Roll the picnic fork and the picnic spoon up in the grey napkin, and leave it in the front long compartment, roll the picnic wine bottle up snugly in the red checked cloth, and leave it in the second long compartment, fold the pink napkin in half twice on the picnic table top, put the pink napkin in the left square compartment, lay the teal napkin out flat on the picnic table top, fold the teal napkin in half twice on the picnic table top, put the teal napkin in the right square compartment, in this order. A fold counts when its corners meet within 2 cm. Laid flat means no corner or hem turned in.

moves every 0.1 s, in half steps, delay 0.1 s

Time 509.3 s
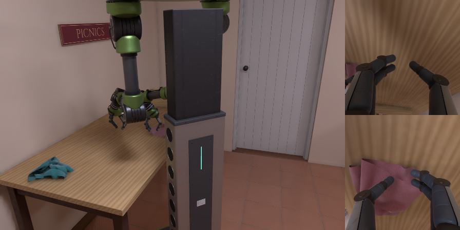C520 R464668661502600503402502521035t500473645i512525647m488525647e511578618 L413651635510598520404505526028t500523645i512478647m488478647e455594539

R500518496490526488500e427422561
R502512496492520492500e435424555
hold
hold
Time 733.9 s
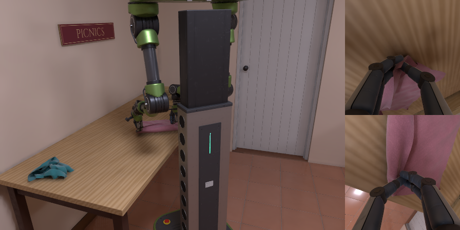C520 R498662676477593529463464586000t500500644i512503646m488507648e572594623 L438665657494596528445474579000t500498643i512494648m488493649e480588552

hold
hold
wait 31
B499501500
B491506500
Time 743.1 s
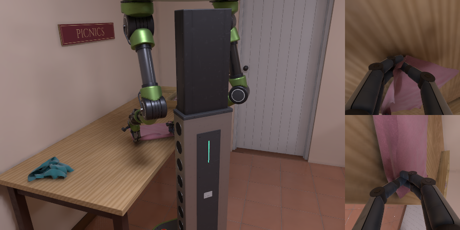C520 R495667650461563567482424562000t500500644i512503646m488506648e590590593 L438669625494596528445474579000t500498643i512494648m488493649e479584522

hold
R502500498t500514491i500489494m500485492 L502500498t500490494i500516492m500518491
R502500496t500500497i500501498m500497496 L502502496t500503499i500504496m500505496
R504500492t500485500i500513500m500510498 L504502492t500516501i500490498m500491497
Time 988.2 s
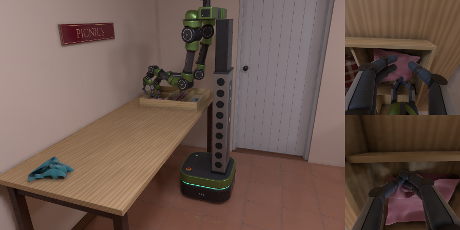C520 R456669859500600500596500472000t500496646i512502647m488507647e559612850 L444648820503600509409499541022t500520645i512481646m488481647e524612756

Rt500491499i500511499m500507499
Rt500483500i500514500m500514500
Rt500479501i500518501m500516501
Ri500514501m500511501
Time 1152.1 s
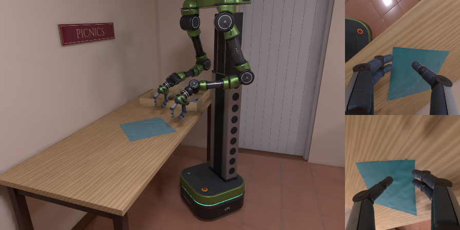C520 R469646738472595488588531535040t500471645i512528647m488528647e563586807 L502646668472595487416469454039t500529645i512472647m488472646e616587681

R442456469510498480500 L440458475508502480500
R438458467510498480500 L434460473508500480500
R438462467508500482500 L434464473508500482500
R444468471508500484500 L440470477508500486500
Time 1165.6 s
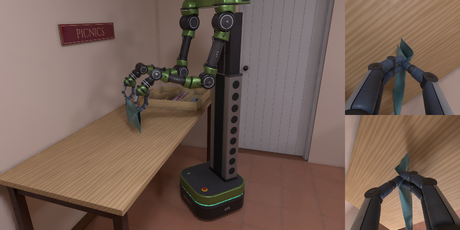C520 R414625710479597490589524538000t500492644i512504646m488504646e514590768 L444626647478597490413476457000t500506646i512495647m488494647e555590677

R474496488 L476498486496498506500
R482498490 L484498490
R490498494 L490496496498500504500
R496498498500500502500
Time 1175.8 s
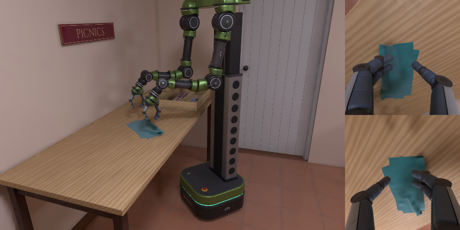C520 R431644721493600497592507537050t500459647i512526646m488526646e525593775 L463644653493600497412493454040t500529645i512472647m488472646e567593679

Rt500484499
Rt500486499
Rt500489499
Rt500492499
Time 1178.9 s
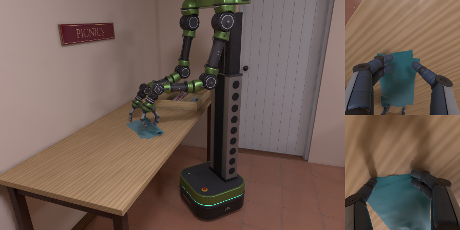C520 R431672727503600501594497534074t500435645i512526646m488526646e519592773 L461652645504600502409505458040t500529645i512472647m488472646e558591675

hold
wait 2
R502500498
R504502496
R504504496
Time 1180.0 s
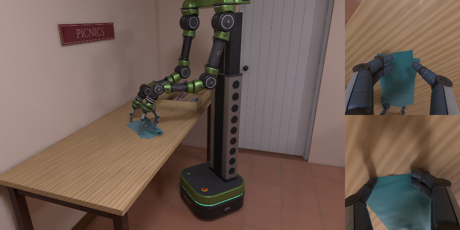C520 R431673727502600501594498534074t500435645i512526646m488526646e519592773 L461652645504600502409505458040t500529645i512472647m488472646e558590675

R502504500
hold
hold
Ri500511501m500511501
hold
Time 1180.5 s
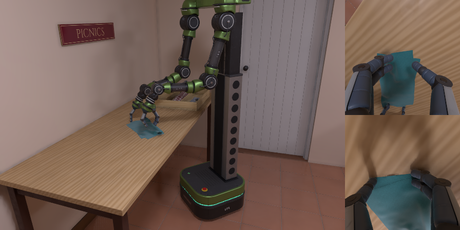C520 R431673727502600501594498534075t500435645i512527647m488527646e519592773 L461652645504600502409505458040t500529645i512472647m488472646e558590675

Ri500511501m500511501
Ri500510500m500511501
Ri500510500m500511501
Ri500510500m500511501
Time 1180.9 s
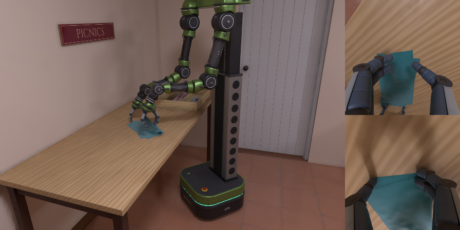C520 R431673726502600501594498534086t500435645i512541648m488536647e519592773 L461652645504600502409505458040t500529645i512472647m488472646e558591675

Ri500509499m500511500
Rm500511500
hold
hold
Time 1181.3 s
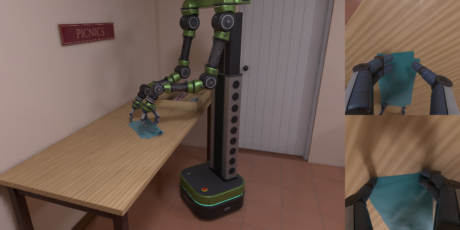C520 R431673726502600501594498534095t500435645i512549647m488545647e519592773 L461652645504600502409505458040t500529645i512472647m488472646e558591675

hold
hold
Ri500507500m500509500
Ri500504500m500506500
hold
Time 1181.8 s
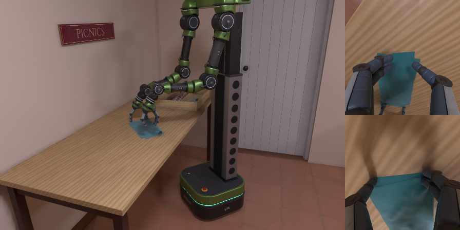C520 R431673726502600501594498534099t500435645i512552647m488550647e519592773 L461652645504600502409505458040t500529645i512472647m488472646e558591675

Ri500503501m500504501
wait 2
Ri500503500m500505500
Ri500504500
Rm500505500
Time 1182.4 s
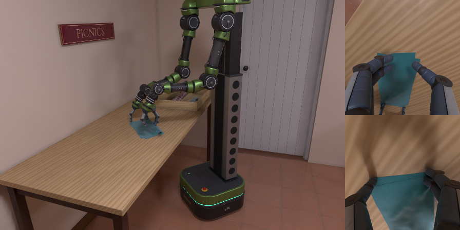C520 R431673726502600501594498534105t500435645i512560648m488555648e519592773 L461652645504600502409505458040t500529645i512472647m488472646e558591675

Ri500503500m500505500
Ri500503500
Ri500503500m500504500
Ri500503500m500504500
Ri500503500m500504500
Ri500503500m500504500
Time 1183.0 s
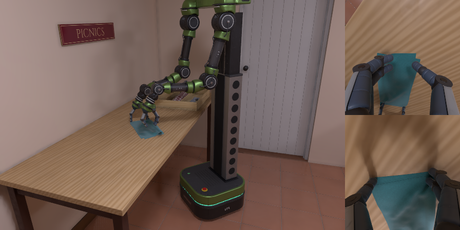C520 R431673726502600501594498534109t500435645i512564648m488559648e519592773 L461652645504600502409505458040t500529645i512472647m488472646e558591675

Ri500503500m500504500
Ri500503500m500504500
Ri500503500m500504500
Ri500504499m500504499
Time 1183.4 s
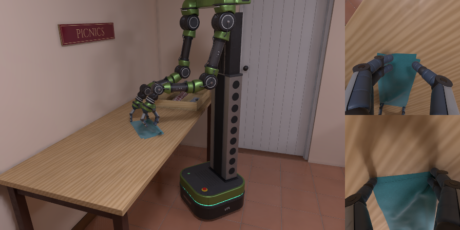C520 R431673726502600501594498534113t500435645i512568648m488563648e519592773 L461652645504600502409505458040t500529645i512472647m488472646e558591675

Ri500504499m500504499
Ri500504499m500504499
Rm500503500
Rm500503500
Rm500503500 L500500500500500498500
Rm500503499 L498504502502500496500
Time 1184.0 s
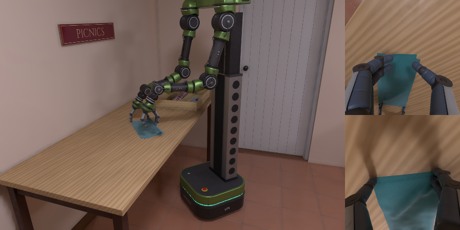C520 R431673727502600501594498534119t500435645i512572646m488569647e519592773 L461652645504600502409505458040t500529645i512472647m488472646e558590675

Rm500504499 L494510502502500494500
L488518504504500492500
L486526506504500490500
Rm500502500 L486530506506500488500
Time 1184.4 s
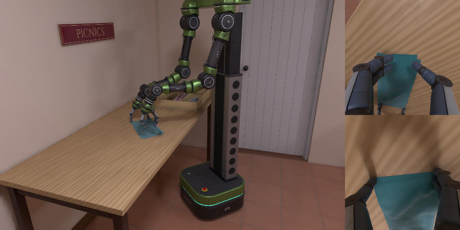C520 R431673727502600501594498534121t500435645i512572646m488572646e519592773 L460655645509600504410510458040t500529645i512472647m488472646e554589674

Rm500502500 L488532506506500488500
Rm500503499 L490532504506500488500
L492534502506500488500
L496534502
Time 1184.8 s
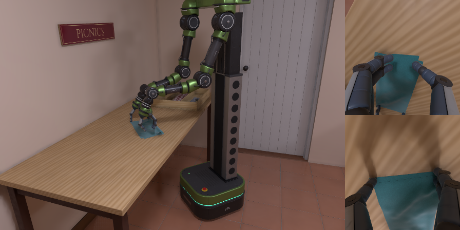C520 R431673727502600501594498534122t500435645i512572646m488575646e519592773 L458660646516598508411518459040t500529645i512472647m488472646e547586672

L500536502502500494500
Rm500501500 L502538502
L502538502
L500532500
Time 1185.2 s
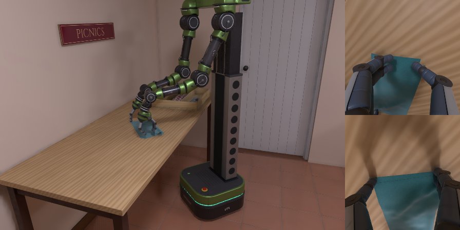C520 R431673727502600501594498534123t500435645i512572646m488576645e519592773 L458667646519598508411521459040t500529645i512472647m488472646e543585671

L500522500
L500512500
hold
hold
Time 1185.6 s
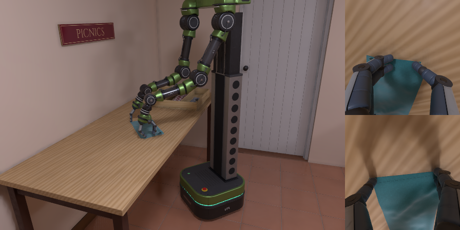C520 R431673727502600501594498534123t500435645i512572646m488576646e519592773 L458670646519598508411521459040t500529645i512472647m488472646e542584671

hold
L502500500
L504506498
L504508498
L504508498
hold
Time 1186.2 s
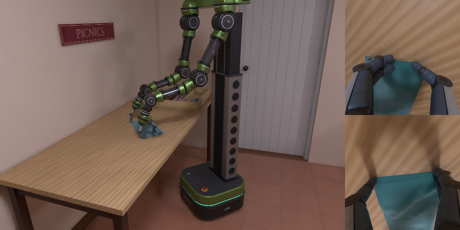C520 R431673727502600501594498534123t500435645i512572646m488576646e519592773 L458671646519598508411521459040t500529645i512472647m488472646e542584671

L502504500
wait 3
Lt500501501
L500502502
L498500502
L494502504
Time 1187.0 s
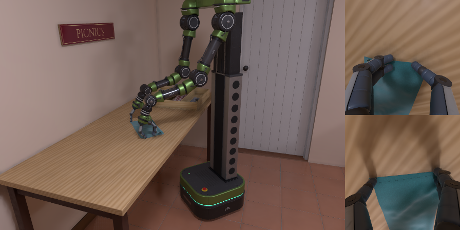C520 R431673727502600501594498534123t500435645i512572646m488576646e519592773 L458671646518598508411520459038t500528645i512472647m488472646e541584671

L490502504t500502501
L486502504t500503501
L486502504
L486502504t500504501
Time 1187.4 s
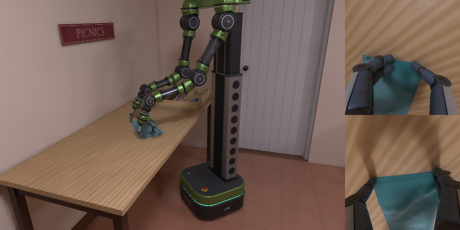C520 R431673727502600501594498534123t500435645i512572646m488576646e519592773 L455671646518598508411520459038t500527645i512472647m488472646e539583670

L486502504
L486502504t500505501
L486502504
L490502504t500505501
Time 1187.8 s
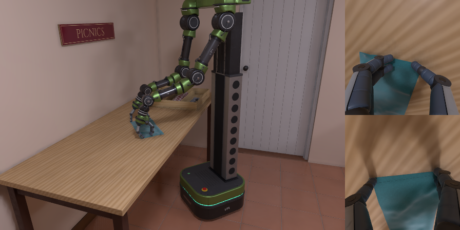C520 R431673727502600501594498534123t500434645i512572646m488576646e519592773 L453671647519598508411520459038t500527645i512472647m488472646e536581670

L492502504t500505501
Lt500505501
Lt500505501
hold
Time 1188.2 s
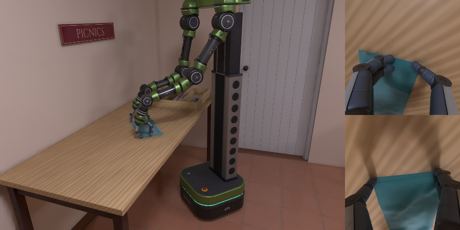C520 R431673727502600501594498534123t500434645i512572646m488576646e519592773 L452671647518598508411520459039t500529646i512472647m488472646e534580670

hold
R502496502 L502496502t500505500
R502488502 L502488504
R502478502 L500478504
R502468500 L500470504t500500501
R502464498502500496500 L504466504t500497500
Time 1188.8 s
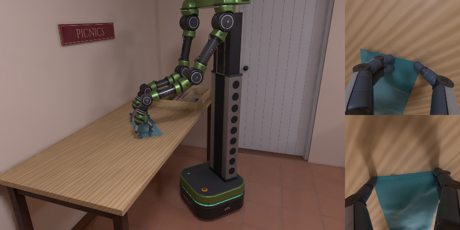C520 R431671727502600501594497534122t500435645i512572646m488576646e520592773 L451669647519598508411521459044t500533646i512472647m488472646e536581670

R504498502500500500500 L504498500t500496500
R502510502
hold
hold
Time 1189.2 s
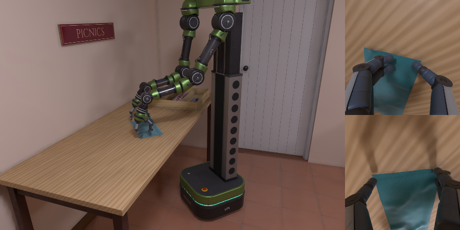C520 R432670727503600501594497534122t500435645i512572646m488576646e520592773 L452669647519598508411521459040t500530646i512472647m488472646e536581670

hold
R500494496 L504494506
R498488492502500498500 L508488512500500502500
R494480486502500494500 L510482516
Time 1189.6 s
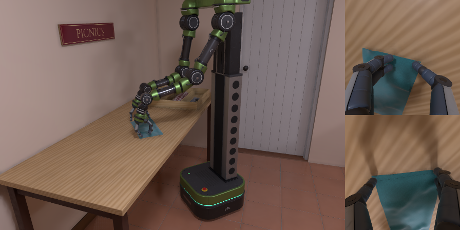C520 R431670727503600501594497534122t500435645i512572646m488576646e520592773 L452668648519598508411521459040t500529646i512472647m488472646e537582671

R490476484504500492500 L510478518498500502500
R488474482504500492500 L510476518498500502500
R488472480504500492500 L512474520
R490472480504500492500 L512474520500500504500
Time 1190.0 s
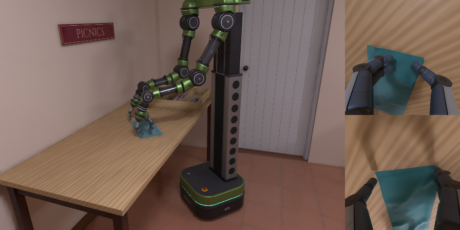C520 R430666724507600503594492534122t500435645i512572646m488576646e515591770 L453665650517598508411519459040t500529646i512472647m488472646e541584673

R490470480504500492500 L512474520
R492472482504500494500 L510478518
R494476484502500494500 L508482516
R496484490502500496500 L506488510
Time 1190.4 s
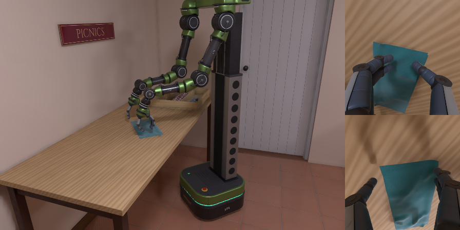C520 R428662721511599505593488534122t500435645i512572646m488576646e511589768 L455661654516598508411518459040t500529646i512472647m488472646e545586674

L504494506
hold
hold
hold
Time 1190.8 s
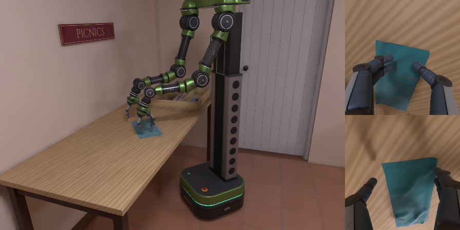C520 R427661720512599506593486534122t500435645i512572646m488576646e510589767 L455660654516598508411518459040t500529646i512472647m488472646e545586675

R510500504498500502500t500505500i500491500m500489501 L506498502498500504500t500508499i500491500m500492500
R518502504498500506500i500488500m500486501 L508500502496502506500t500516499i500483500m500483500
R528506506496502508500t500505500i500488500m500487501 L512504504496506510500t500524500i500476500m500476500
R532510506494502510500t500505500i500491500m500489500 L512508504494508512500t500521500i500479500m500478500
R534516506494502510500i500495500m500496500 L512514504494508514500m500486500
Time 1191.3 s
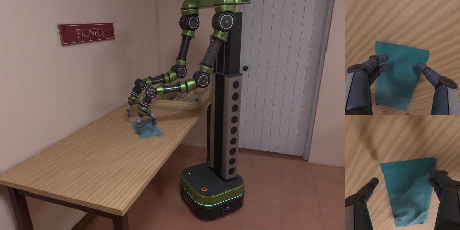C520 R430661720510599505594489534104t500440646i512560647m488562647e515591769 L456661655513599506409514460076t500547646i512455647m488454647e549588676

R530520506494502512500i500496500m500496500 L512516504494508514500
R522522504494500512500t500502500i500499500m500499500 L510520502494510514500
R518526504494500512500t500507501i500495501m500495501 L508522502494510514500
R510528500t500501500i500499500m500499500 L506530502496508512500i500499500
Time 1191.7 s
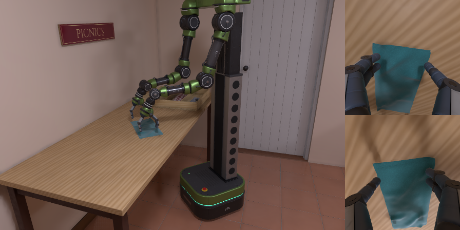C520 R434665721503600501594497533096t500444646i512556647m488558647e521592773 L457664655505600502407505464094t500556645i512445647m488445647e555590677

R506532500t500499500m500498500 L506534502496506510500
R504530500 L504536500
R502526500 L502532500
R502516500
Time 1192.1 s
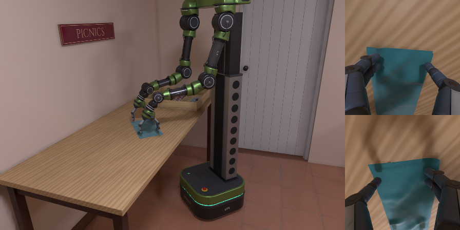C520 R435670721500600500594500533094t500444646i512555647m488555647e521592773 L458669655500600500405500467095t500556645i512445647m488445647e556590677

hold
L502502502
hold
hold
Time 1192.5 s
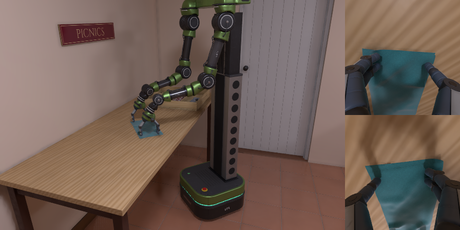C520 R435672721500600500594500533094t500444646i512555647m488555647e521592773 L458671655500600500405499467095t500556645i512445647m488445647e556590677

hold
hold
L500498500
R500498500 L498498498
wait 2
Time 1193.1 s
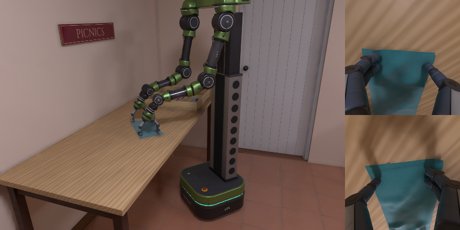C520 R435671721500600500594500533094t500444646i512555647m488555647e521592773 L457671655499600500405499468095t500556645i512445647m488445647e555590677

R502500500
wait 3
L502500502
L502504502
L502506500
L502506500
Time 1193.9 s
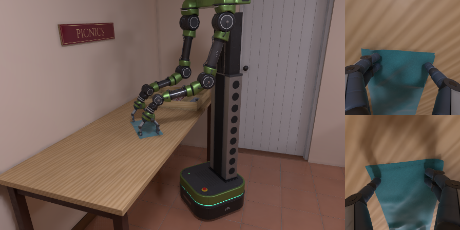C520 R435672721500600500594500533094t500444646i512555647m488555647e521592773 L457672655499600500405499467095t500556645i512445647m488445647e555590677

L502506500
L502506500
L502506500
hold
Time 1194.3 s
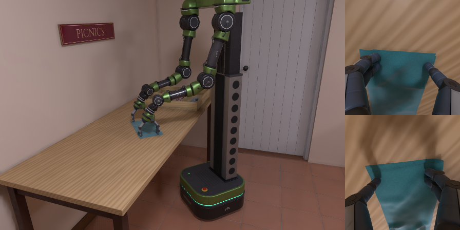C520 R435672721500600500594500533094t500444646i512555647m488555647e521592773 L457673655500600500405500468095t500556645i512444647m488444647e554590677

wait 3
L504506502
R500500500 Li500501500
R502502500
R500502500 L504504502
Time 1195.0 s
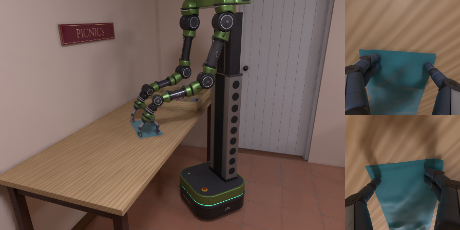C520 R435672721500600500594500533094t500444646i512555647m488555647e521592772 L457673655500600500405500468095t500556645i512444646m488444647e554589677

R500504502
R498502506
R498502508 Lm500501500
R496502510
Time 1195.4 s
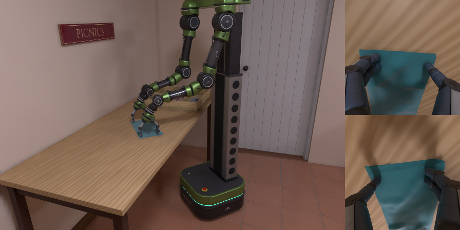C520 R434672721500600500594500533094t500444646i512555647m488555647e520592772 L457673655500600500405500468095t500557645i512444646m488444646e554590677

R496504512 Li500501501
R496504512
R496504512
R496502512 L504506500
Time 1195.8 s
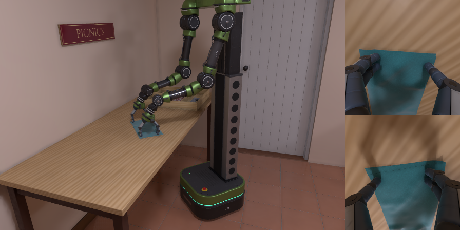C520 R434673723500600500594500533095t500444646i512556647m488556647e520592773 L457673655500600500405500468095t500557645i512444647m488445646e554589677

Rt500499500
R498502508m500500499
hold
Lm500500501
